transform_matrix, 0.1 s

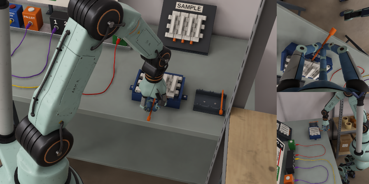R 381 93 53, 1 1 -100, -72 70 0, 4, tips 0 -13 146, 7 5 144, -7 5 145. Base. Camera -173 -670 1054, 39 60 -70, 86 -51 4
matrix: -0.696 -0.718 0.011 0.381 -0.718 0.696 0.012 0.093 -0.016 0.000 -1.000 0.053; gripper: 0.004; thumb: 0.000 -0.013 0.146; index: 0.007 0.005 0.144; middle: -0.007 0.005 0.145
base: 0.000 0.000 0.000

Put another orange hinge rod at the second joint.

matrix: -0.697 -0.717 0.012 0.387 -0.717 0.697 0.020 0.099 -0.023 0.005 -1.000 0.053; gripper: 0.000; thumb: 0.000 -0.007 0.144; index: 0.003 0.002 0.142; middle: -0.004 0.002 0.143
